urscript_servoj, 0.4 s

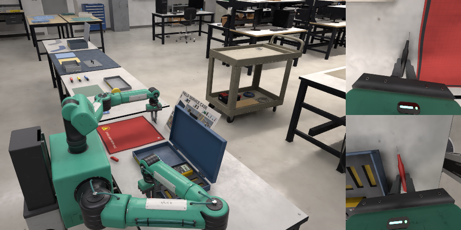R joints 91 32 -92 139 -91 88 9, 331 -83 15, 0 0 -100, -99 -16 0, 14. L joints 94 64 -98 59 -86 87 -102, 632 656 15, 0 0 -100, -99 11 0, 14. Torso joints 508. Base. Camera 25 -948 942, 38 80 -46, 91 -42 2
servoj([1.5904, 0.5536, -1.6016, 2.4346, -1.5804, 1.5427, 0.1537]) # right
rq_move(222) # right
servoj([1.6473, 1.1178, -1.7073, 1.0283, -1.5051, 1.5269, -1.7737]) # left
rq_move(222) # left
set_torso([0.508])
set_base([0.000, 0.000, 0.0000])

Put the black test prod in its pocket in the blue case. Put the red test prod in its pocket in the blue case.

servoj([1.6293, 0.5534, -1.5549, 2.4337, -1.5079, 1.5628, 0.1539]) # right
rq_move(228) # right
servoj([1.6834, 1.1259, -1.6963, 1.0371, -1.5143, 1.5718, -1.7720]) # left
rq_move(228) # left
